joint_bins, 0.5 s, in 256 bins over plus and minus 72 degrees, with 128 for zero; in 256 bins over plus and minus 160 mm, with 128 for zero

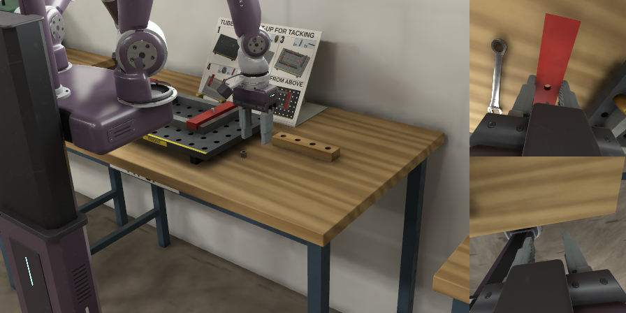R joints 41 5 39 124 0 13 -42, 241 -345 1033, -1 1 -100, 0 -100 -1, 48. L joints 24 57 23 59 0 40 -17, 516 397 933, 0 1 -100, 12 -99 0, 40. Torso joints 840. Base. Camera -758 -1143 1603, 68 59 -44, 63 -77 -5

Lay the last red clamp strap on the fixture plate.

128 128 128 128 128 128 128 129 114 100 137 153 128 121 136 80 128 128 128 128
